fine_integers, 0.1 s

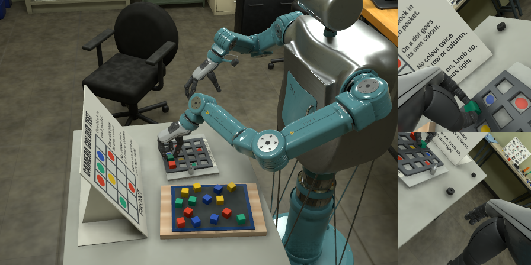R 353 -323 78, -11 0 -99, 99 0 -11, 96, tips 15 -12 123, 21 106 124, 4 106 125. L 560 -49 35, 0 0 -100, -100 7 0, 8, tips 15 -30 124, 16 -60 125, 6 -45 63. Base. Camera 837 1112 1024, -25 -76 -60, -95 30 2
35289,-32264,7764,-21634,-21656,1160,9600,1501,-1203,12307,2122,10565,12424,403,10634,12532,56023,-4888,3546,-21471,22932,-42,768,1532,-2982,12394,1581,-6044,12537,609,-4455,6288,0,0,0

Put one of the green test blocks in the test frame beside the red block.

35274,-32253,7743,-21634,-21656,1162,9600,1500,-1198,12309,2123,10560,12426,403,10630,12534,56025,-4892,3586,-21464,22929,-47,876,1532,-2882,12394,1579,-6163,12543,603,-4457,6277,-1,19,-1
